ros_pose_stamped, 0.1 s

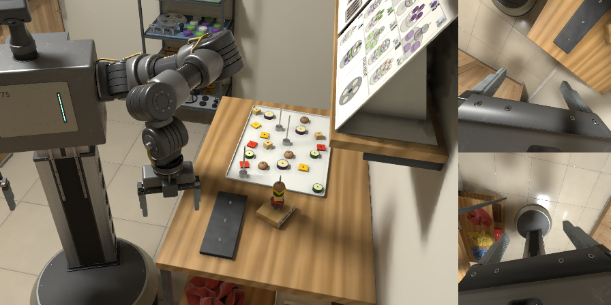R 371 -109 224, 0 0 -100, 0 -100 0, 110. L 506 344 286, 0 0 -100, 0 100 0, 110. Base. Camera 1243 319 1053, -76 16 -63, 19 98 3
right_pose: {position: {x: 0.3713, y: -0.1092, z: 0.2237}, orientation: {x: -1.000, y: 0.000, z: 0.000, w: 0.000}}
right_gripper: {position: 0.1100}
left_pose: {position: {x: 0.5062, y: 0.3440, z: 0.2856}, orientation: {x: 0.000, y: -1.000, z: 0.000, w: 0.000}}
left_gripper: {position: 0.1100}
base: {forward: 0.0000, left: 0.0000, turn_left: 0.000}

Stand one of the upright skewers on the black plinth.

right_pose: {position: {x: 0.3715, y: -0.1082, z: 0.2237}, orientation: {x: -1.000, y: 0.000, z: 0.000, w: 0.000}}
left_pose: {position: {x: 0.5062, y: 0.3449, z: 0.2847}, orientation: {x: 0.000, y: -1.000, z: 0.000, w: 0.000}}
base: {forward: 0.0051, left: 0.0003, turn_left: 0.120}
